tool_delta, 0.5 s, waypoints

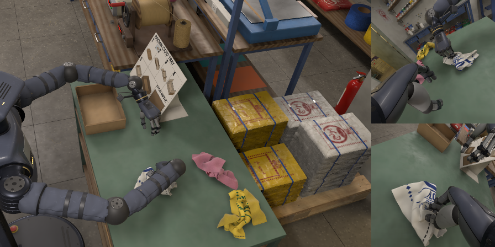R 41 1392 986, -2 100 -8, -35 7 93, 0, tips 18 34 125, 23 50 126, 7 47 125, -10 43 56, -22 42 51. L -26 1298 1204, 9 97 -21, -71 21 67, 50, tips 15 -14 124, 24 -80 126, 6 -80 125, -10 -40 66, -21 -39 60. Base. Camera 2270, 8 72 69, 99 -11 0

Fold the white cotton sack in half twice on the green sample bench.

R500500503498500500500t499527489i498487494m498489493r500500500l501499501 L500500500500500500501t500500500i500500500m500500500r500500500l500500499
